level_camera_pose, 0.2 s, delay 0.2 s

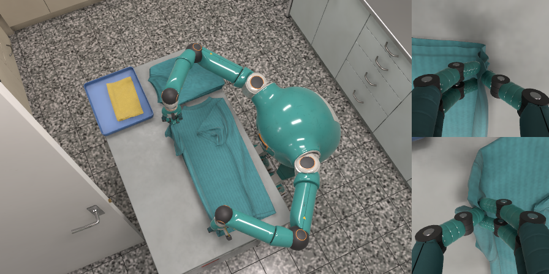R -176 1684 826, -4 100 -1, 97 4 25, 0, tips 0 -4 142, 12 8 146, -12 4 144. L 39 1729 320, -7 100 -3, -91 -8 -40, 0, tips 0 9 143, 12 -8 145, -12 -8 145. Base. Camera 1794, -1 92 40, 100 1 0
R456921456496600499597504525000t500500500i500500500m500500500 L510932330493600497409492460000t500500500i500500500m500500500 B500500500

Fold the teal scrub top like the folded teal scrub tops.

R457920457496600499596504526000t500510495i500490496m500493497 L510932330493600496409492460000t500488494i500508497m500508497
